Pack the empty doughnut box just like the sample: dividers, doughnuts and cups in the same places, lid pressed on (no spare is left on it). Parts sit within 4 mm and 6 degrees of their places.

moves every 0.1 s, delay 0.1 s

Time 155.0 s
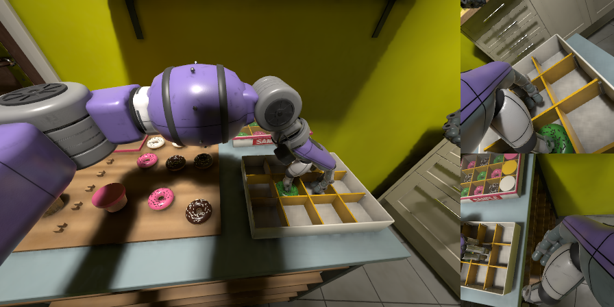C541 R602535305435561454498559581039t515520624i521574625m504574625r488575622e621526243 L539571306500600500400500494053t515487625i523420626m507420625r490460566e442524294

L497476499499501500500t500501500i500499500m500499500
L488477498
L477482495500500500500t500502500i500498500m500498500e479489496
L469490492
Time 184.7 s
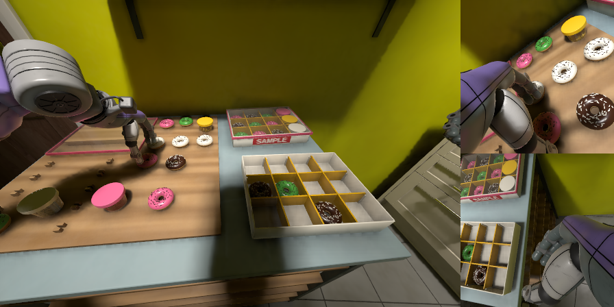C541 R602535305435561454498559581039t515520624i521574625m504574625r488575622e621526243 L439564330500600500508500400069t515495625i524411626m507411626r490460566e383516255

L497505501
L499502500
hold
hold
hold
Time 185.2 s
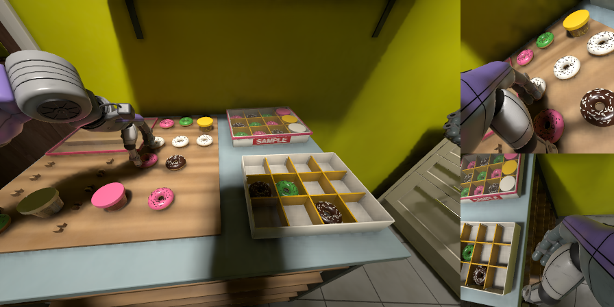C541 R602535305435561454498559581039t515520624i521574625m504574625r488575622e621526243 L438566330500600500508500400069t515495625i524411626m507411626r490460566e382517255

L500501501
L500503501m500501500
L499504501r500500499
L499505500r500500501
L499505500r500500499
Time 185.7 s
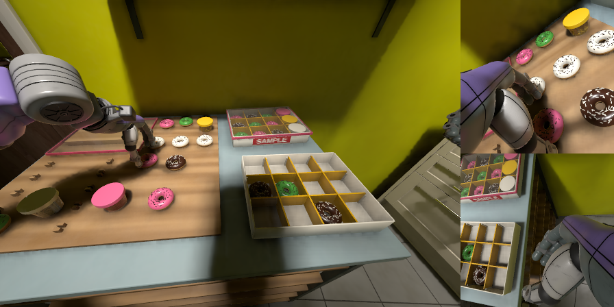C541 R602535305435561454498559581039t515520624i521574625m504574625r488575622e621526243 L437567330500600500508500400069t515495625i524411626m507412626r490460565e382518255

L499505501
L499505501
L500505500
L500505500
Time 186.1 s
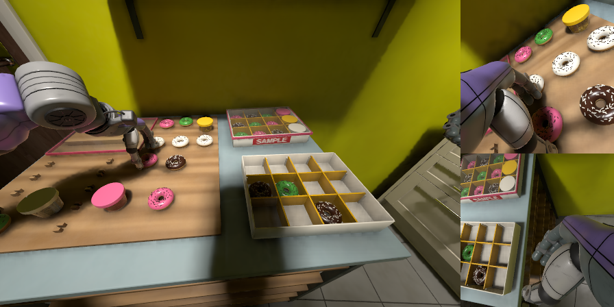C541 R602535305435561454498559581039t515520624i521574625m504574625r488575622e621526243 L437569331500600500508500400069t515495625i524411626m507412626r490460564e382519255

L499505500
L499506500
L500505500
L500505501
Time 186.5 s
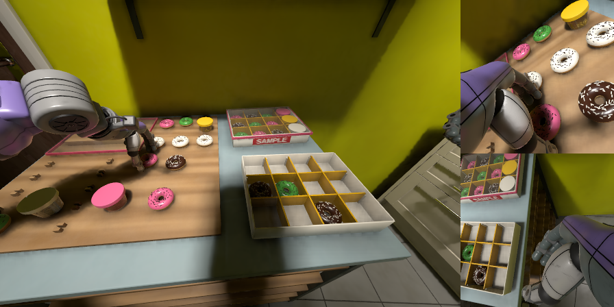C541 R602535305435561454498559581039t515520624i521574625m504574625r488575622e621526243 L437572331500600500508500400069t515495625i524411626m507412626r490460564e382520255

L500504500
L500503500
L500502500
hold
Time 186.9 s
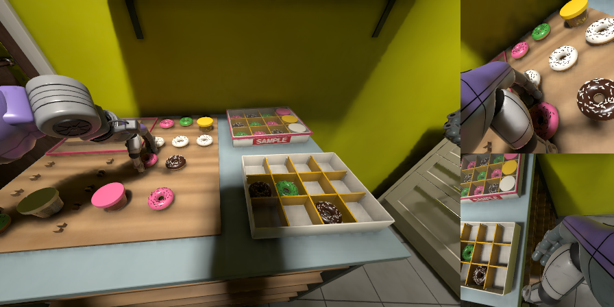C541 R602535305435561454498559581039t515520624i521574625m504574625r488575622e621526243 L437573331500600500508500400069t515495625i524411626m507412626r490460564e382520256

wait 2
Lt500497500i500504500m500505500r500500502
Lt500491500i500510500m500511500
Lt500490500i500511500m500505500
Lt500492500i500504500m500505500
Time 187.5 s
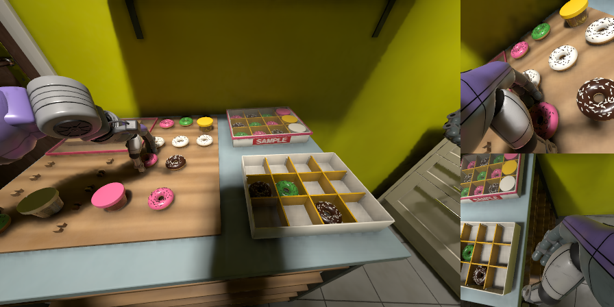C541 R602535305435561454498559581039t515520624i521574625m504574625r488575622e621526243 L437573331500600500508500400056t515490625i524418626m507419626r490460566e382520256

Lt500497500i500503500
Lt501500499m500503499r500500499
Lt501497499i499504499m500503499r500500497
hold
